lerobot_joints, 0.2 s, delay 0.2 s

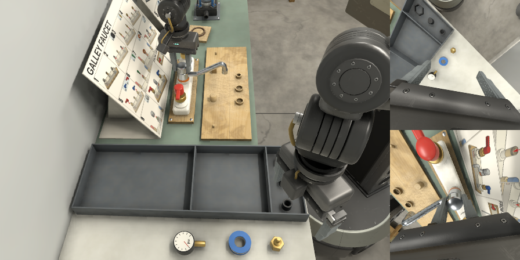R joints 100 35 -116 82 -71 11 -94, 585 -334 101, 0 0 -100, 78 -63 0, 33. L joints 111 24 -110 78 -84 21 141, 602 250 239, 0 0 -100, 0 100 0, 110. Torso joints 776. Camera 838 406 761, -22 -58 -78, -90 42 -7
{"right_j1.pos": 100.0, "right_j2.pos": 35.1, "right_j3.pos": -116.1, "right_j4.pos": 82.4, "right_j5.pos": -70.8, "right_j6.pos": 10.8, "right_j7.pos": -93.8, "right_grip.pos": 30, "left_j1.pos": 111.3, "left_j2.pos": 24.3, "left_j3.pos": -109.6, "left_j4.pos": 77.7, "left_j5.pos": -84.0, "left_j6.pos": 21.1, "left_j7.pos": 141.2, "left_grip.pos": 100, "t1.pos": 775.6}

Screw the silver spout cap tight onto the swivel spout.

{"right_j1.pos": 97.2, "right_j2.pos": 35.8, "right_j3.pos": -110.6, "right_j4.pos": 81.4, "right_j5.pos": -74.6, "right_j6.pos": 8.2, "right_j7.pos": -63.5, "right_grip.pos": 27, "left_j1.pos": 111.3, "left_j2.pos": 24.2, "left_j3.pos": -109.6, "left_j4.pos": 77.5, "left_j5.pos": -84.0, "left_j6.pos": 21.1, "left_j7.pos": 141.1, "left_grip.pos": 100, "t1.pos": 775.5}
